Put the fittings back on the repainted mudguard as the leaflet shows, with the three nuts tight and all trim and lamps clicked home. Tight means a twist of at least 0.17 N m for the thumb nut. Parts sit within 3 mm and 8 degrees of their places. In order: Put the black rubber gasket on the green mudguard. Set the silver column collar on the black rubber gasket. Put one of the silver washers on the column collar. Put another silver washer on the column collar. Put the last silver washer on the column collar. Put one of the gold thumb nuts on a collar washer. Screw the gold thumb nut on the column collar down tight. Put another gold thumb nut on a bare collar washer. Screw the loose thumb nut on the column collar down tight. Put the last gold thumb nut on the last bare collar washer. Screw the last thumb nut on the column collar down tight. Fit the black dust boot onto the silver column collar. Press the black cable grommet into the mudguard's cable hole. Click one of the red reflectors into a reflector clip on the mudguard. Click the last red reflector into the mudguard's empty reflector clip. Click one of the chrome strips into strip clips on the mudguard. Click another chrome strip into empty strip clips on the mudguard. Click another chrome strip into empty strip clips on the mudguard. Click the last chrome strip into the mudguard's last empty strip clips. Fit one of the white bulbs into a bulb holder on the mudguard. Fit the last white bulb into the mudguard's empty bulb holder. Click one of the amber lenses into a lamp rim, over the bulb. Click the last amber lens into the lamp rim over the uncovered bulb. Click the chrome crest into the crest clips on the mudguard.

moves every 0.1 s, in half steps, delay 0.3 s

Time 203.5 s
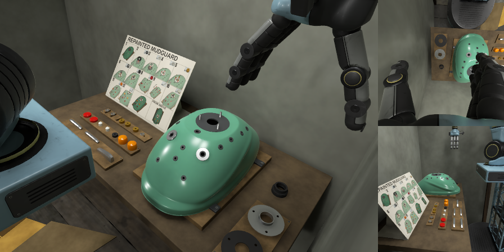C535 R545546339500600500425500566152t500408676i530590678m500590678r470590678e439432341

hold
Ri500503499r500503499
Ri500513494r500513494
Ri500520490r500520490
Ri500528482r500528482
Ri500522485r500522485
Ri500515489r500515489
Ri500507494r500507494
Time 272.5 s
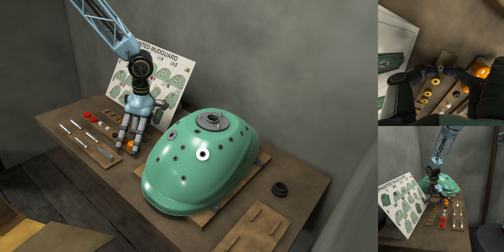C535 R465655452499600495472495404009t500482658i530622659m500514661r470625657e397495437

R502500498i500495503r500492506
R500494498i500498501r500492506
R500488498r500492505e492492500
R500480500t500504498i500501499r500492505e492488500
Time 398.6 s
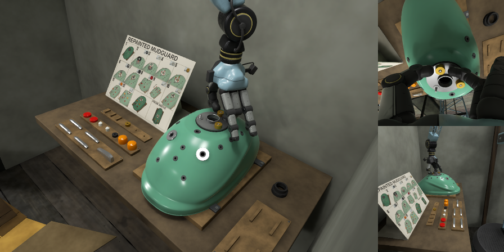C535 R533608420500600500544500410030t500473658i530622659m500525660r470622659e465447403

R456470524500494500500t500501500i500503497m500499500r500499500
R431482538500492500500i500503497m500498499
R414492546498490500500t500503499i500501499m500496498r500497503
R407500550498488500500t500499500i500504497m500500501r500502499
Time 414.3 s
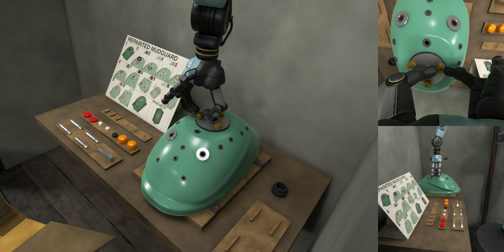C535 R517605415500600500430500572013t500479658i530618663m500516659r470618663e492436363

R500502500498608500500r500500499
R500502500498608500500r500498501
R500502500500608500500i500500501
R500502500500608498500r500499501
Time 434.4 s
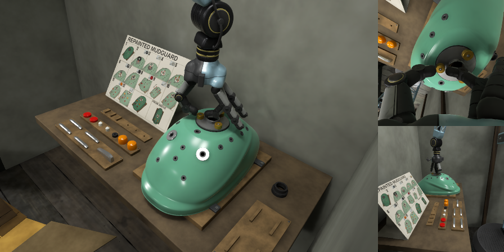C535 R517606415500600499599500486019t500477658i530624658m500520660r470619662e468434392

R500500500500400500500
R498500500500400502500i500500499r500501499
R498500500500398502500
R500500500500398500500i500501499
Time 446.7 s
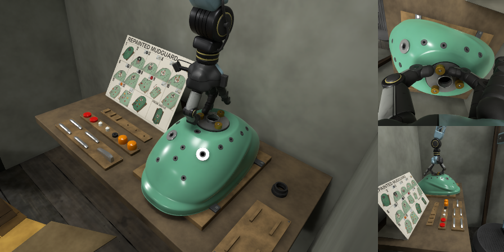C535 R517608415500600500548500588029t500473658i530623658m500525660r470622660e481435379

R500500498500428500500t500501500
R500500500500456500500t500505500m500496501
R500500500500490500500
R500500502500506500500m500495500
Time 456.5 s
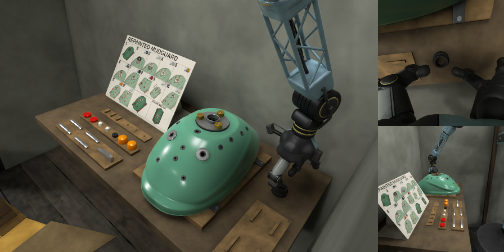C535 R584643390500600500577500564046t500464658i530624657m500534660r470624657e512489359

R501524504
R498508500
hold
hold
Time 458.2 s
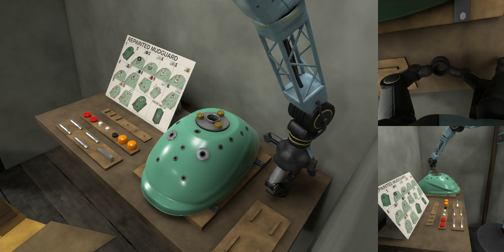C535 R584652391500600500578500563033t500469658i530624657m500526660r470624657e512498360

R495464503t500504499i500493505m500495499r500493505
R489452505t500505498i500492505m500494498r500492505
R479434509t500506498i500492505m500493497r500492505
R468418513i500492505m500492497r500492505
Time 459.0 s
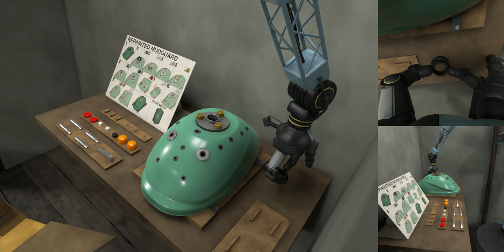C535 R580636393501600500578499563031t500470658i530607670m500524660r470607670e510480361

R437414522i500496502r500496502
R434416523
R431422528
R427430531
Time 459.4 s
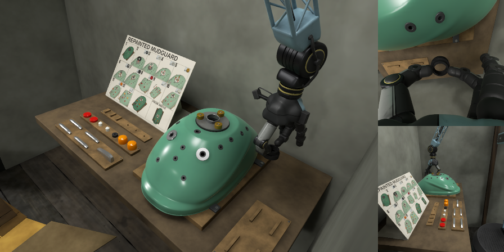C535 R568617397501600500578499563031t500470658i530598675m500524660r470597675e502458364

R422440534
R415450534
R413466534
R415482532i500499500r500499500
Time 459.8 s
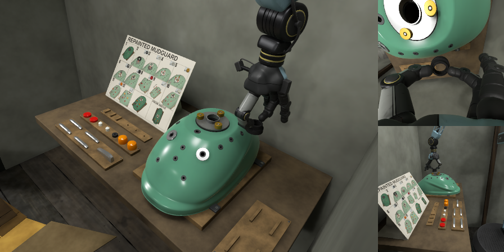C535 R553600403501600500578499563031t500470658i530596676m500524660r470596676e492439367

R428496527
R447506520
R472516513
R491522506
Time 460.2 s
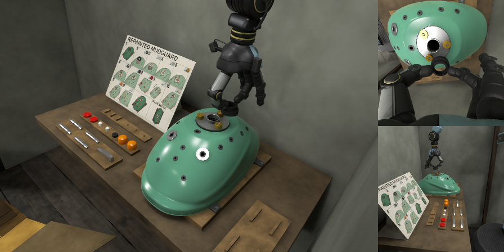C535 R535592410501600500578499563031t500470658i530596676m500524660r470595676e480427372

R498516502
hold
hold
R500500498
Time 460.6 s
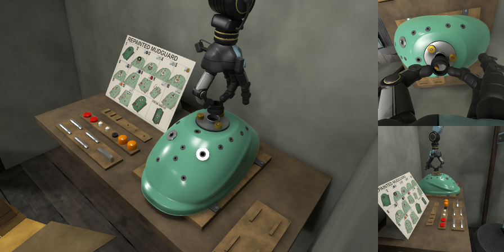C535 R527595413500600500578500563031t500470658i530595676m500524660r470595676e478428376

hold
hold
R500500498
hold
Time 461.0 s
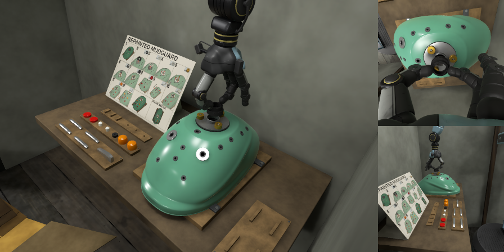C535 R527595413500600500578500563031t500470658i530595676m500524660r470595676e478428376

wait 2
R498512500505500505500
R498524500510500508500
R502526498
R502520500
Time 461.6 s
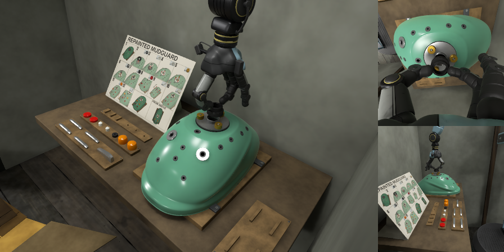C535 R527596413500600500578500563031t500470658i530595676m500524660r470595676e478428376

R497516503
R496516501
R498520500
R497520503
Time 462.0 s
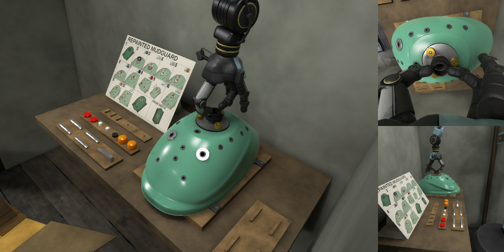C535 R527600413497600504578500563030t500470658i530595676m500524659r470595676e484432372

R495520503
hold
R493518506
hold
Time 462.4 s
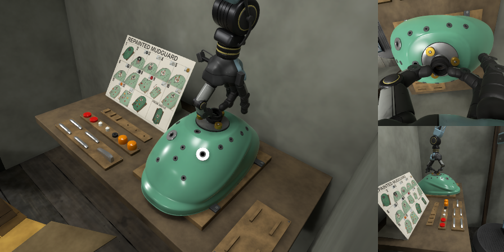C535 R528601412497600504578500563031t500469657i530595676m500524658r470595676e485433372

hold
R493506506
R493498506t500505500m500494500
R493492506i500502499r500502499
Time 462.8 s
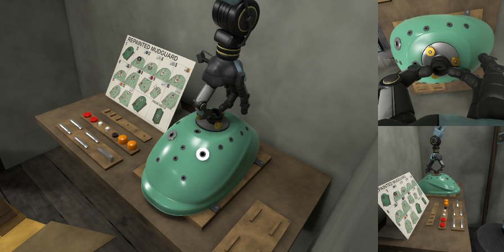C535 R528602412497600505578500563031t500469657i530595676m500524658r470595676e485433372

R495486503i500504498m500495499r500504498
R498478500t500504499i500506497m500495499r500506497
R502474500t500503499i500507497r500507496
R502482500i500507497r500507496
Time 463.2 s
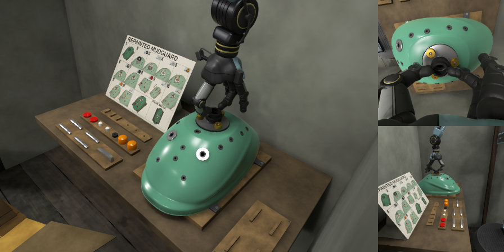C535 R527600413497600504578500563031t500470658i530595676m500524660r470595676e484432372

Ri500506497r500506497
Ri500504497r500505497
Ri500504498m500496498r500504498
R498500500i500503498m500494498r500503498
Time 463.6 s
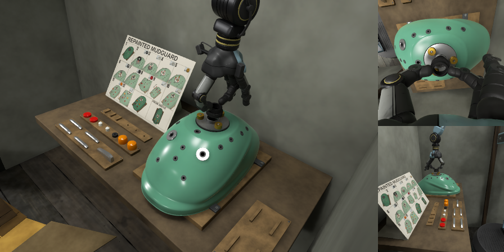C535 R527596413497600504578500563030t500470658i530604672m500524660r470603672e482429371

R498498500t500505498i500499501m500491496r500499501
R500494500t500506498i500495503r500494504
R500494500i500493504m500490496r500492504
Ri500494503r500492505
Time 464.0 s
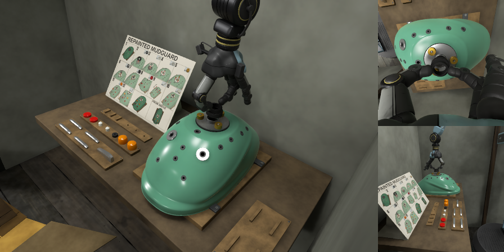C535 R527596413497600504578500563030t500470658i530608670m500524660r470608669e482429371

Ri500495503r500493503
Rt500506497i500495502
Ri500495502r500496502
hold
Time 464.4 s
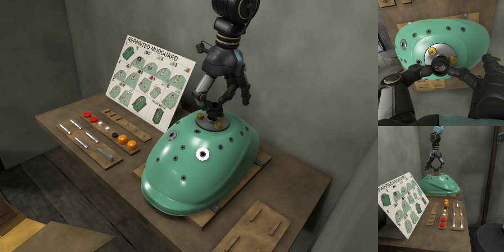C535 R527595413497600504578500563030t500470659i530601673m500524660r470600674e482428371

hold
R498500502i500499501
hold
hold
hold
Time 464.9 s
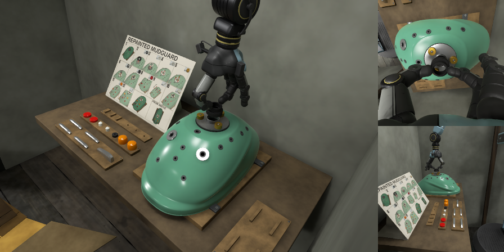C535 R527596413497600504578500563030t500470659i530596676m500524660r470595676e482428371

R500512500
R498524502
R498524502
R500516500
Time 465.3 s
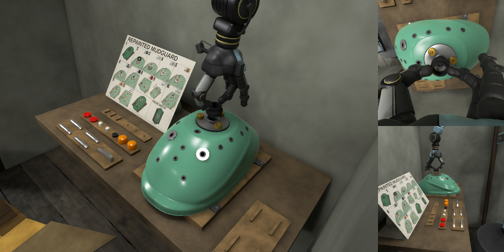C535 R527596414497600504578500563030t500470659i530595676m500524660r470595676e482428371

R498506498
R496502501
R498500502
R502500502
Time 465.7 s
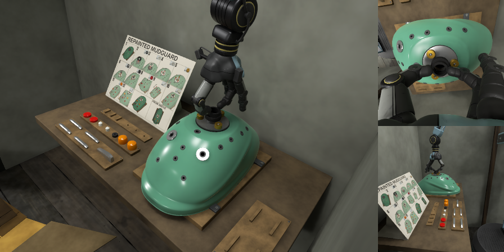C535 R526600414497600504578500563030t500470659i530595676m500523660r470595676e483432373

R505500497
R505500493
R499500494
R495500495
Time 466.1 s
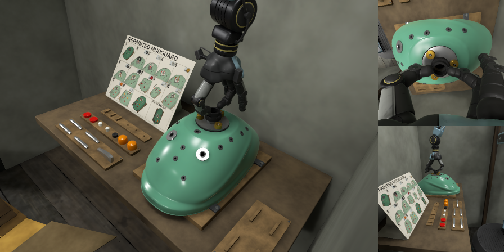C535 R526600414497600504578500563030t500470659i530595676m500523660r470595676e483432373

R494500499
R495500503
R497506503
R500514502
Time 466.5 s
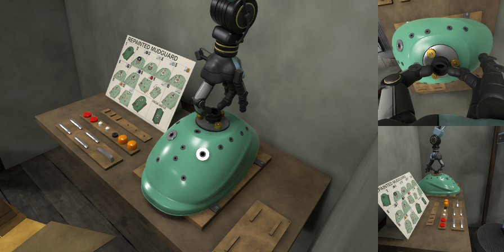C535 R526600413497600504578500563030t500470659i530595676m500524660r470595676e484432372

R502514500
R502510500
R500508498
R500508498
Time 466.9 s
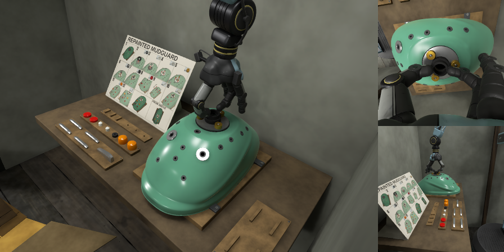C535 R526602414497600504578500563030t500470658i530595676m500524660r470595676e484433373

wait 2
R500500498
R502492498t500504499i500499500m500492496
R500484498i500500499r500501499
R500476498i500503498m500493497r500503498
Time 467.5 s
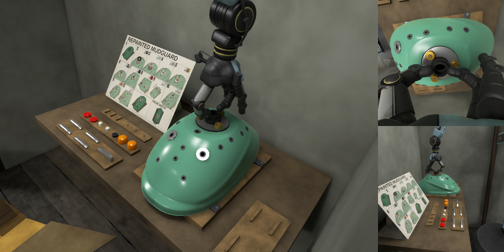C535 R526603414497600504578500563030t500470658i530595676m500524660r470595676e484434374

R500470498i500506497m500496499r500505497
R500474500t500502499i500507497r500507497
R500484502t500500501i500528482m500502503r500527482
Rt500503501m500498502
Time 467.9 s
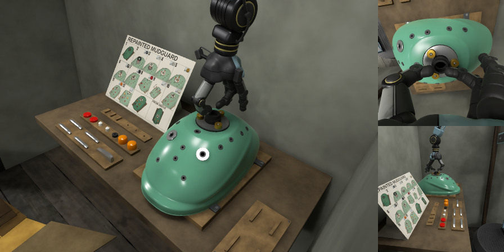C535 R526599414497600504578500563021t500473657i530596675m500518657r470596675e483431373

Rt500505501m500497502r500519486
Rt500506500m500495500
Rt500506500m500495500
Rt500505500m500495500
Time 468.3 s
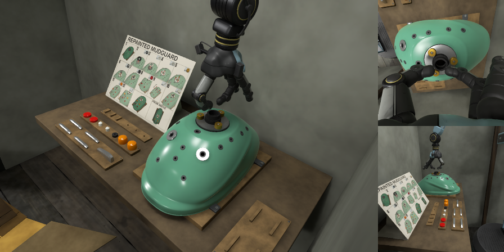C535 R526596414497600504578500563020t500475658i530621660m500518660r470620660e482429372

Rt500504500m500495500
Rt500504500m500495500
Rt500504500m500495500
R498498500t500500499m500505500
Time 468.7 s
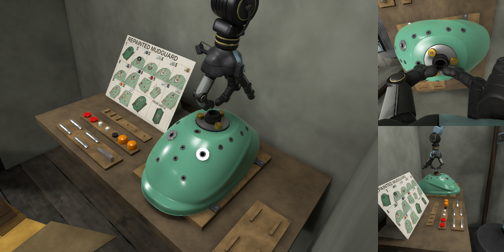C535 R526596414497600504578500563008t500481658i530624657m500512660r470624657e482429372

R490494502500502500500t500496500m500510500
R477490509500504500500t500491500m500513500
R455496518500508500500t500491500m500511500
R436506527498512498500
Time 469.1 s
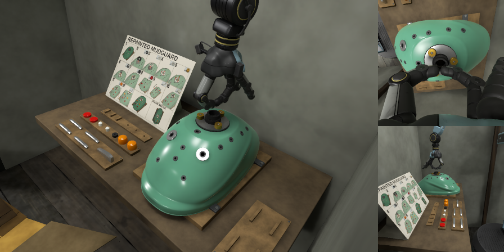C535 R526596414497600504578500563003t500484658i530624657m500510660r470624657e482429372

R420516535498516498500
R406522538498518498500
R403528534498520498500
R403532534500520498500
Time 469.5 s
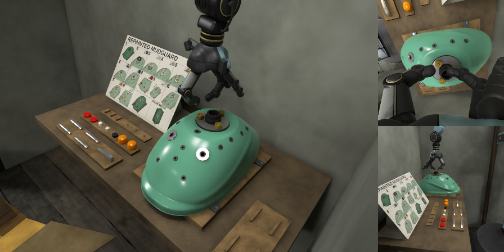C535 R515596418497600504582500557024t500475658i530625657m500523660r470624657e476426376

R406538536500520498500
R406542536498520498500
R407546533498518498500
R407550532499518496500
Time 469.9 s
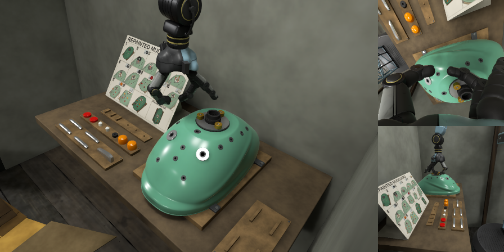C535 R494603426499600503590499543026t500475658i530625657m500524660r470624657e465427389

R409554531499520496500
R411558531500520498500
R415562534500520498500
R420564535500518498500
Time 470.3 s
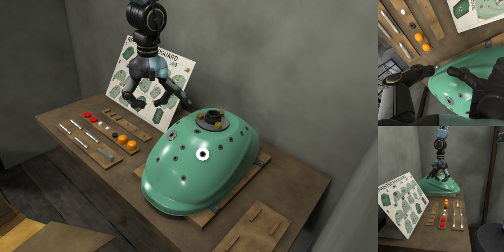C535 R474613433501600502596498529026t500475658i530625657m500524660r470624657e451433404

R421564532500518498500
R424566528499520496500
R434566523501518496500
R445566519502516498500
